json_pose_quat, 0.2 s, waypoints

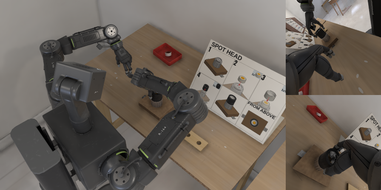R 462 119 104, 0 0 -100, 100 7 0, 63, tips 13 2 105, 20 78 106, 5 77 105, -9 36 48, -18 35 44. L 450 367 79, -1 -1 -100, -4 100 -1, 64, tips 12 -1 105, 20 -77 105, 5 -78 105, -8 -34 55, -18 -33 50. Base. Camera -114 -587 1156, 37 53 -76, 78 -62 -5
{"right": {"position": [0.462, 0.119, 0.104], "rotation": [0.000, -0.682, -0.732, 0.003], "gripper": 0.063, "thumb": [0.013, 0.002, 0.105], "index": [0.020, 0.078, 0.106], "middle": [0.005, 0.077, 0.105], "ring": [-0.009, 0.036, 0.048], "little": [-0.018, 0.035, 0.044]}, "left": {"position": [0.450, 0.367, 0.079], "rotation": [0.004, 0.018, -1.000, 0.004], "gripper": 0.064, "thumb": [0.012, -0.001, 0.105], "index": [0.020, -0.077, 0.105], "middle": [0.005, -0.078, 0.105], "ring": [-0.008, -0.034, 0.055], "little": [-0.018, -0.033, 0.050]}, "base": [0.000, 0.000, 0.000]}

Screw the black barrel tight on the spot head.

{"right": {"rotation": [-0.003, -0.530, -0.848, 0.000], "gripper": 0.074, "thumb": [0.013, -0.004, 0.105], "index": [0.020, 0.083, 0.105], "middle": [0.005, 0.083, 0.105], "ring": [-0.009, 0.034, 0.053], "little": [-0.018, 0.034, 0.048]}, "left": {"position": [0.449, 0.368, 0.078], "ring": [-0.008, -0.034, 0.056], "little": [-0.018, -0.033, 0.049]}}
